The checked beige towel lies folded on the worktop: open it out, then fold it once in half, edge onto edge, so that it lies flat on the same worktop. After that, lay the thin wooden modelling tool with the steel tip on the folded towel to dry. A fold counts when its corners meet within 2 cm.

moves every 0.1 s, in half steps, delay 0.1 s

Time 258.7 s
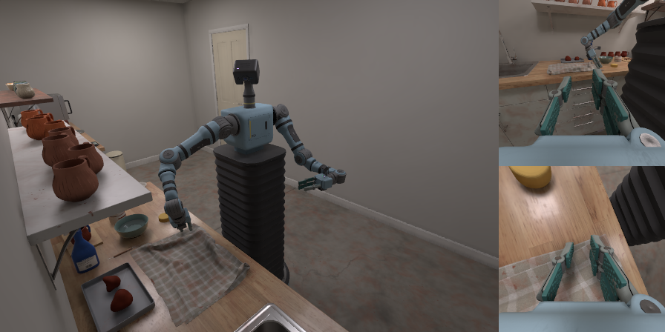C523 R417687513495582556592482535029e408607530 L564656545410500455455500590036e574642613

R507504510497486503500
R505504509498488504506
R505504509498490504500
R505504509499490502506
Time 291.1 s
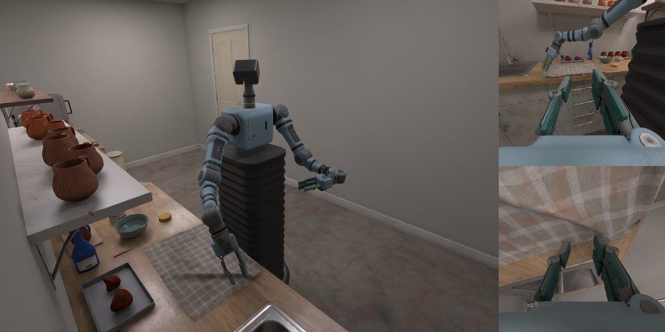C523 R483684432537585463588482545040e453624512 L563656545410500455455500590036e574642613

hold
R500506500
R500510500
R500512500
R500510500
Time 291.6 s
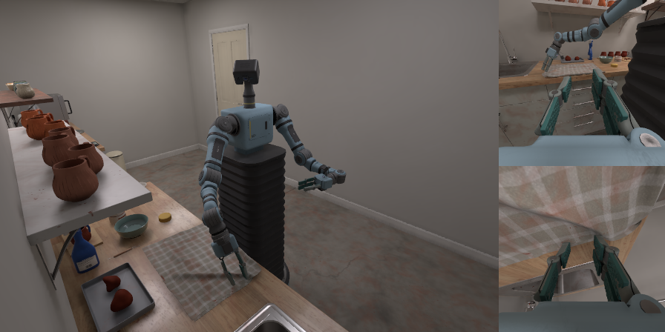C523 R483685432536585463588482544040e454624512 L563656545410500455455500590036e574642613

R500510500
R500508500
R500508500
R500500500
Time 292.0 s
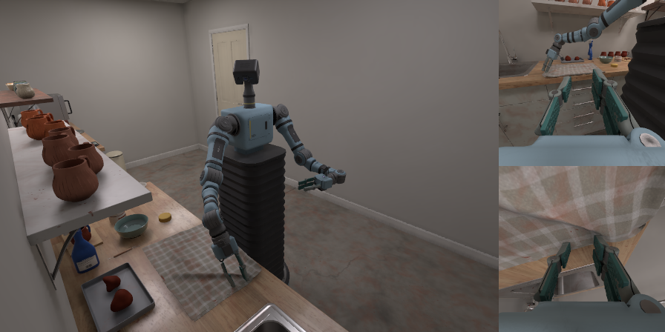C523 R483687432537585463588482544039e455624511 L563656545410500455455500590036e574642613

hold
hold
hold
R499500502
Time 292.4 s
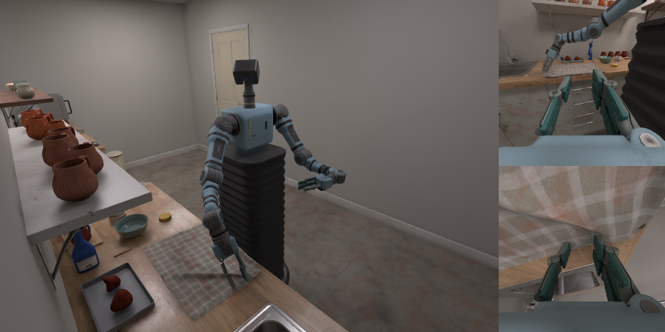C523 R483687432536585463588482544040e455624511 L563656545410500455455500590036e574642613

hold
hold
R500504500
R500506500
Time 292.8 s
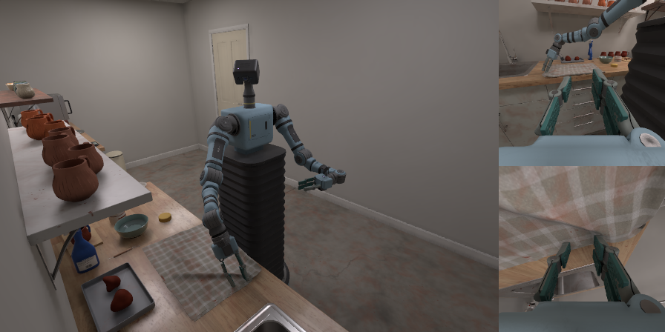C523 R483687432536585463588482544040e455624511 L563656545410500455455500590036e574642613

hold
hold
hold
R505506504501498503513
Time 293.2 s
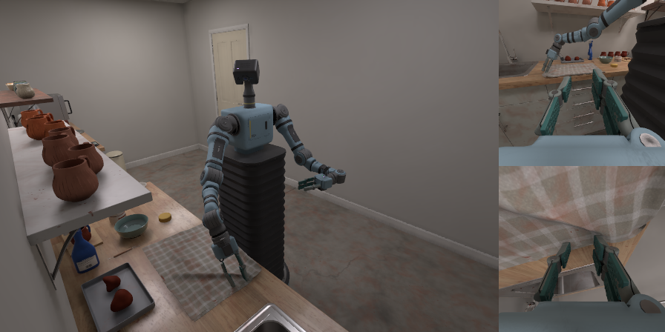C523 R483687432536585462588482544040e455624511 L563656546410500455455500590036e574642613

R510506507500498504523
R512506508498496505500
R510506507498496505521
R511506505498496504500
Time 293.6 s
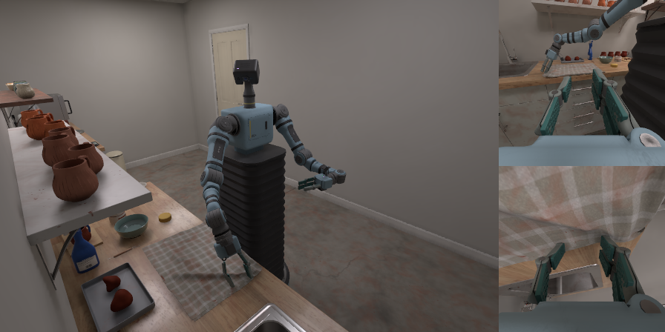C523 R485687433534586462587486546065e455626513 L564656545410500455455500590036e574642613

R513506506498498504511
R513506506499498502500
R513506506499496502511
R513506506499496502500
